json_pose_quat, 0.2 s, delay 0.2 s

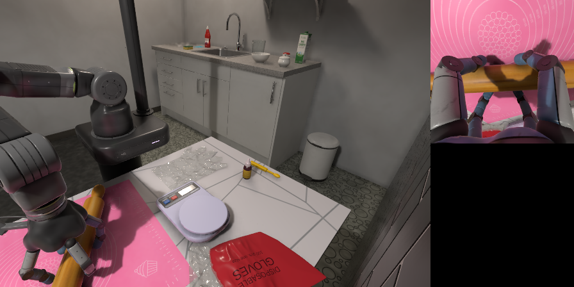R 433 -267 30, 0 0 -100, -17 99 0, 77, tips 0 -47 146, 44 -6 145, -3 46 146, -45 7 145. Camera 830 -249 482, -61 61 -51, 69 72 2
{"arm": {"position": [0.433, -0.267, 0.030], "rotation": [0.002, -0.085, 0.996, 0.001], "gripper": 0.077, "thumb": [0.000, -0.047, 0.146], "index": [0.044, -0.006, 0.145], "middle": [-0.003, 0.046, 0.146], "ring": [-0.045, 0.007, 0.145]}}

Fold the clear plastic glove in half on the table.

{"arm": {"position": [0.432, -0.266, 0.045], "gripper": 0.088, "thumb": [0.000, -0.052, 0.146], "index": [0.053, -0.001, 0.146], "middle": [0.000, 0.053, 0.146], "ring": [-0.053, 0.000, 0.146]}}
